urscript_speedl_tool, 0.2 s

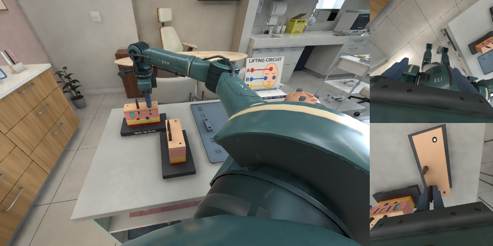R -159 346 551, 0 100 0, -19 0 98, 10. L -260 -17 -48, 0 100 0, 62 0 79, 110. Base. Head -52 40. Camera 1370, 0 64 77, 100 0 0

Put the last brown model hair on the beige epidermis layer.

speedl(in_tool([0.002, 0.001, 0.007, 0.00, 0.00, 0.00]), a=5) # right
rq_move(255) # right
speedl(in_tool([0.000, 0.000, 0.000, 0.00, 0.00, 0.00]), a=5) # left
rq_move(0) # left
set_base([0.000, 0.000, 0.00])
set_head([0.00, 0.00])
